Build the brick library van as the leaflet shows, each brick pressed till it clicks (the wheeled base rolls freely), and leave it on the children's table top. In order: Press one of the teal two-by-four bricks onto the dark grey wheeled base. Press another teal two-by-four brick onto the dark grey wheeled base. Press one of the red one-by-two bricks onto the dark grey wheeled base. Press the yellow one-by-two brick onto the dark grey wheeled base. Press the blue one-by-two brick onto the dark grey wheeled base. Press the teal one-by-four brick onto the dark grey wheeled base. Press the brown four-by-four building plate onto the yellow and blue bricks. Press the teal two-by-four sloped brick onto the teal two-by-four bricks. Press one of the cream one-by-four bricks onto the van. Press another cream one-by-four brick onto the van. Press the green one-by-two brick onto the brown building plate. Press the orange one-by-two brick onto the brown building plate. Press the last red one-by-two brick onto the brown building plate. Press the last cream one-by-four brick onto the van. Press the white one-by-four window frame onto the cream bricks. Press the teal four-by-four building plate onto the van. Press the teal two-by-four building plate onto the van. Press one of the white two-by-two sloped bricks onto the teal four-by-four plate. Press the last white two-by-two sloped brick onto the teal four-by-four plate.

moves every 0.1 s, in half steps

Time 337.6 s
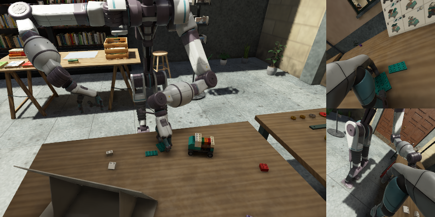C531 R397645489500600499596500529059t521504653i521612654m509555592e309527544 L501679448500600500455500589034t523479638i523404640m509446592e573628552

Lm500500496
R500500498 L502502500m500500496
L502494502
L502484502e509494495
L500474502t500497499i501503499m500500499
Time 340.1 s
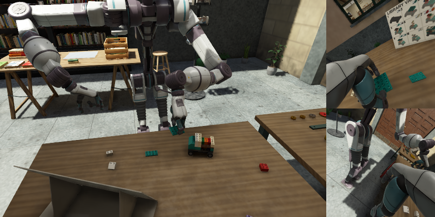C531 R397645489500600499596500529059t521504653i521612654m509555592e309527544 L521648445497600499475500597032t524478639i523406641m509445580e598613552

L611494490499536508500
L614498486499534508500
L614498482499534508500
L614502484501534510500
L598506485501528508500
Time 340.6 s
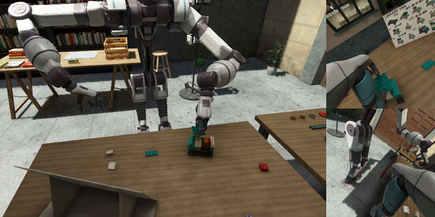C531 R397645489500600499596500529059t521504653i521612654m509555592e309527544 L548647442491600501505499600032t524478639i523406641m509445580e619597564

L567514488499518506500
L533524493500510504500t499493499i501507498m500499499
L512528497
L500524500
Le502500500
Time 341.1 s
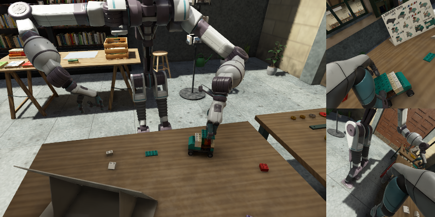C531 R397645489500600499596500529059t521504653i521612654m509555592e309527544 L558652441489599502514499599033t523478640i523406641m509444579e622593567

L500504500
hold
hold
hold
hold
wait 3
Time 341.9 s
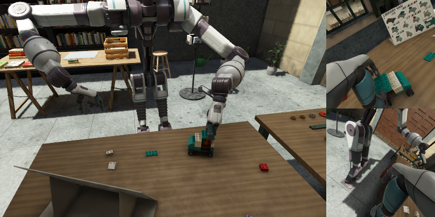C531 R397645489500600499596500529059t521504653i521612654m509555592e309527544 L558653440489599502514500599033t523478640i523406641m509444579e623593566

L502506498498500498500
L505514494498500496500
L505516494
L502512496
L500510498
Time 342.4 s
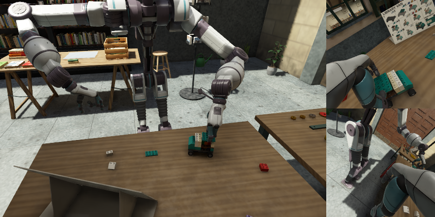C531 R397645489500600499596500529059t521504653i521612654m509555592e309527544 L558655439490600501514500599033t523478640i523406641m509444579e622594566

L496512500
L496510502
L496508502
hold
L500502500
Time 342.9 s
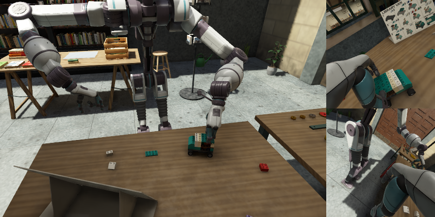C531 R397645489500600499596500529059t521504653i521612654m509555592e309527544 L558657440490600501514500599033t523478640i523406641m509444579e621595566

hold
L500502500
hold
L498504500
L498504498
L498504496
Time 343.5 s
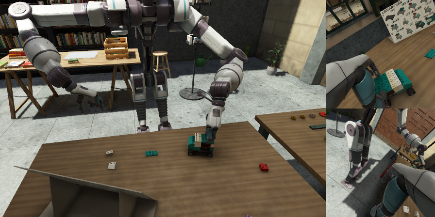C531 R397645489500600499596500529059t521504653i521612654m509555592e309527544 L557658439490600501514500599033t523478640i523406641m509444579e621595566

L501500494
L501500494
L500502500
L501502506
L502502504
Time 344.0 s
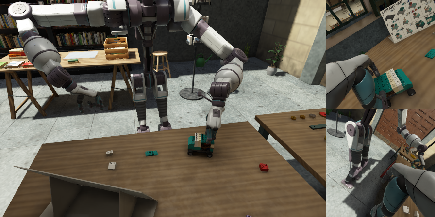C531 R397645489500600499596500529059t521504653i521612654m509555592e309527544 L557658439490600501514500599033t523479640i524406640m509444579e621596566

hold
L500500498
L500500498t501492498
hold
hold
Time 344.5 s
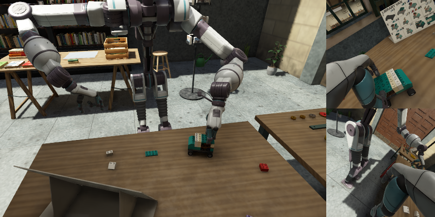C531 R397645489500600499596500529059t521504653i521612654m509555592e309527544 L558658439490600501514500599033t523479640i524406640m509444579e621595566

Lt501493498i501505498
Lt500497499i500502499
Lt500500501i500500501
Lt500501502i500499502
Lt499501502i499499503
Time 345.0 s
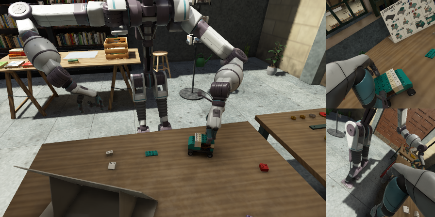C531 R397645489500600499596500529059t521504653i521612654m509555592e309527544 L558658439490600501514500599034t523479640i524406641m509444579e621595566

Lt499503504i499498504m500500501
Lt498503505i499497505
Lt498502504
Lt498500502
L500500500t499500501
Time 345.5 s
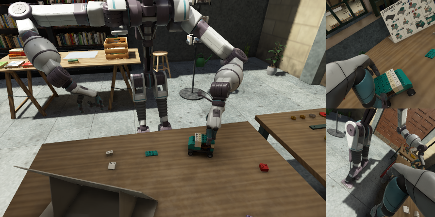C531 R397645489500600499596500529059t521504653i521612654m509555592e309527544 L558658439490600501514500599040t520483646i522402647m509444580e621595566

L500496500t500500501
L500492500
L500490500
L500488502t501500499m500501503
L500484502i500499500m500502508
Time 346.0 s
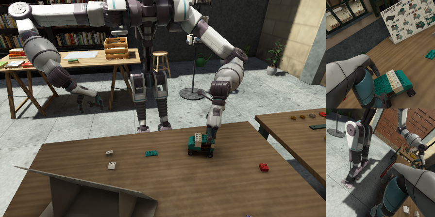C531 R397645489500600499596500529059t521504653i521612654m509555592e309527544 L558656439490600501514500599039t521483647i522402647m509444580e621595566

L500484502m500502509
L500484498500500498500t501500498i500499498m500501510
L508490497499500492500t502497493i501503493
L519494494497500484500t502496492i501504492
L518500498497500484500t502496492i502504492
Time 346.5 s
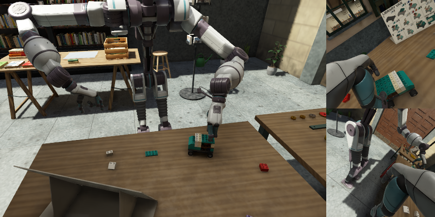C531 R397645489500600499596500529059t521504653i521612654m509555592e309527544 L560653439496600500514500599034t523480640i523405641m509446593e622594565

Lt501496493i501504494
Lt501496496i501504497
Lt500496498i500504499
L500500498i501505500
Li501505500
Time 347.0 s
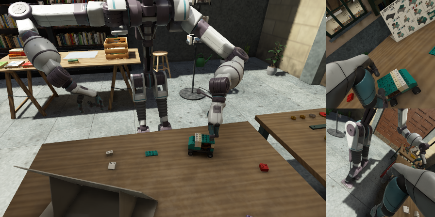C531 R397645489500600499596500529059t521504653i521612654m509555592e309527544 L561653439500600500514500599025t524474634i525411635m509446593e622594565

Lt500498500i500505500
Lt500496500i500505500
L500502500t500495500i500505500
L502514500i501505500
L504528500t501497500i501505500
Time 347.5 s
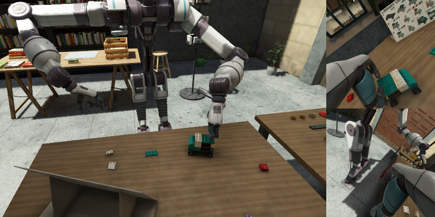C531 R397645489500600499596500529059t521504653i521612654m509555592e309527544 L561654438500600500514500599016t524469634i526419635m509446593e622594565

L502528500t500497500i500505500
L500520498t500497500i500505500
L500514498t500496500i501505500
L502514500t500496500i501505500
L502514500t500496500i501505500
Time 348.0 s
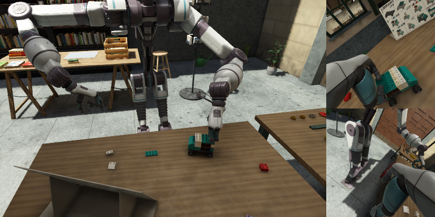C531 R397645489500600499596500529059t521504653i521612654m509555592e309527544 L561658438500600499514501599007t524464634i527427635m509446593e621595565

L500520502t500496500i499500500
L499524506t500496500
L499526506t500496500
L502530504i500499501
L502532504t501497501i500499501
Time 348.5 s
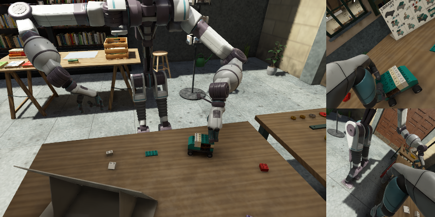C531 R396645490500600499596500529059t521504653i521612654m509555592e309527544 L561659438499600499514501599002t524458632i527426634m509446593e620596565

L502532502
L502530502t500497502i499498502
Li499498502
hold
Li499497502
Lt501498502
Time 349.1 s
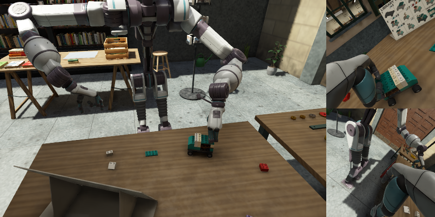C531 R396645490500600499596500529059t521504653i521612654m509555592e309527544 L561660438499600498514502599000t523455631i527425633m509446593e620596566

hold
Li499497503
hold
hold
Lt501499502
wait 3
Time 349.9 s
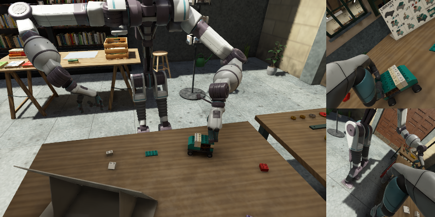C531 R396645490500600499596500529059t521504653i521612654m509555592e309527544 L561660438499600498515502599000t523453631i527425633m509446593e620596566

Lt501499502
hold
hold
L502524502
L502518502
L502512502t501500502
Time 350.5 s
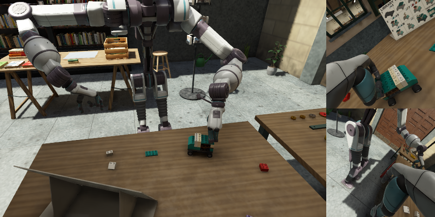C531 R396645490500600499596500529059t521504653i521612654m509555592e309527544 L561660438499600498515502599000t523451631i527425633m509446593e620596566

L502508500t501499502
L502506500
Lt501498501
L500506500t501498499i500503500m500500499
Lt502491495i502510496m500500496
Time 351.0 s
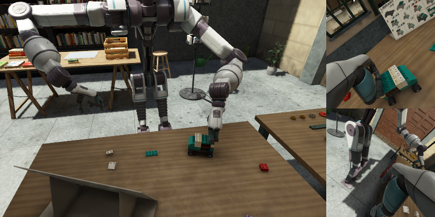C531 R397645489500600499596500529059t521504653i521612654m509555592e309527544 L561660438499600499514501599000t524449632i527424634m509446593e620596566

Lt503485490i503516492
L498502500t503485491i503515492m500500496
Lt503486492i503514493m500500496
L498498502t500504503i499497504m499500504
L500498502t499504503i498500504
